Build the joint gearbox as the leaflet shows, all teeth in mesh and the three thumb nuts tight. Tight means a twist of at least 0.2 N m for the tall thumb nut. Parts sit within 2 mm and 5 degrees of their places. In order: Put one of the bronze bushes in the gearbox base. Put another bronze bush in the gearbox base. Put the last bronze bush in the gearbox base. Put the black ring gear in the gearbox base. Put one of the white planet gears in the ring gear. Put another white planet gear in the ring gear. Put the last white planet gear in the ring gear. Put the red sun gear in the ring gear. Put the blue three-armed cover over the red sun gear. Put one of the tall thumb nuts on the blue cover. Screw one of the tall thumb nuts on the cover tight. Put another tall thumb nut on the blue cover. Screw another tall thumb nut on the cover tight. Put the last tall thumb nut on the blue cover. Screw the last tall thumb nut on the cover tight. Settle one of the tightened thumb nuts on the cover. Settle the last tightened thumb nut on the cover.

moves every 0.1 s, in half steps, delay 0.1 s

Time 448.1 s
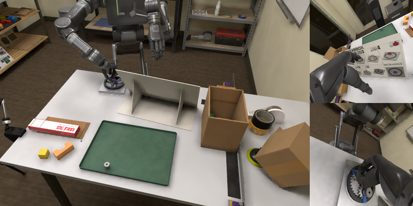C543 R434705532501600500545500589015t515533624i522562625m504563625r487557622l472559609e372639560 L502644502500600501483499599096t515512623i521394624m504394625r487393622l472396602e522650577

hold
R504496501500504500500
R504496500500508500500t499526489i499485495m501487495
Rt494520491m501486494
Rt493511495i500489496m501491497r500498500l501498500
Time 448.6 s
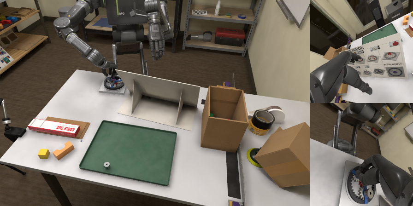C543 R434706533500600500548499587000t526551617i521556623m504559624r487557622l472559609e372639560 L502643502500600501483499599096t515512623i521394624m504394625r487393622l472396602e522649577

hold
Rt493512494i499489496m500491497r500498500l500497500
Rt493513494i499488496m500489497r500498500
R502498501500500500500l500498500
R502498501i499487495m501489496r500498500l500498500
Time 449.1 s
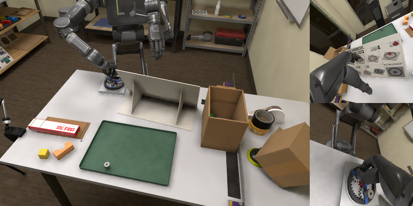C543 R434705533500600501549499587000t526551618i521555624m503558626r487554622l472556609e371639560 L502643502500600501483499599096t515512623i521394624m504394625r487393622l472396602e522649577

Rt493515492i499486494m501488495r500497500l500498500
Rl500498500
Rt494515492
Rt493509495i498491496m501493496r500502500l500502501
Rt492492503i499502500m501503499r500511500l498510501
Rt490476505i500513501m500512500r500516500l500515500
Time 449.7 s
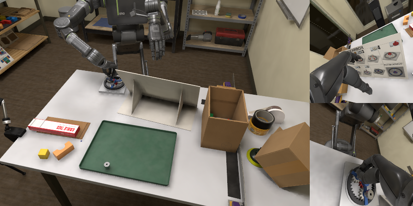C543 R434705534500600501549499587000t526551618i521555624m504557625r487553622l472555610e371639560 L502644502500600501483499599096t515512623i521394624m504394625r487393622l472396602e522649577

Rt489473506i500515502m500512500r501511500l501514499
Rt488469506m500510500r500509500l501509499
Rt486470504m500504500r500506500l501505500
Rt488480501
Rt498498500l500501500
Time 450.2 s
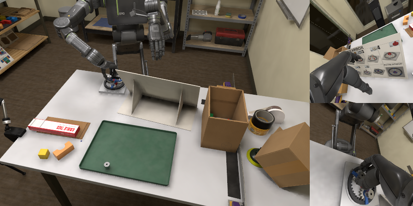C543 R434706533501600501549499587038t513517624i521570626m504570625r488570622l472572609e372639560 L502644501500600501483499599096t515512623i521394624m504394625r487393622l472396602e522649577

R501496503t503507500
R500494500498500499500t504509500
R500494496
R501496498498500499500
hold
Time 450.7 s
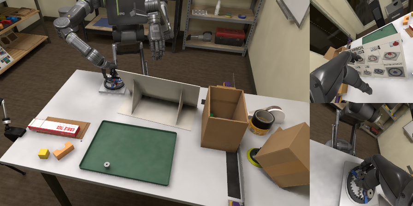C543 R434705532501600500549499587033t515522624i521570626m504570625r488571622l472573609e372639560 L502644502500600501483499599096t515512623i521394624m504394625r487393622l472396602e522649577

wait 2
Rt500501500r500499500
Rm500499500
R500498500500496500500
R502498501500484500500
R503498499500470500500
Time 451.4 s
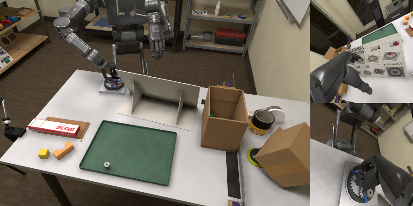C543 R434705532501600500546499589031t515523624i521570626m504570625r488570622l472573609e372639560 L502644502500600501483499599096t515512623i521394624m504394625r487393622l472396602e522649577

R504498500499462502500
R503498497499462502500
R504498500499462502500
R502498501500462500500
R501498503500462500500
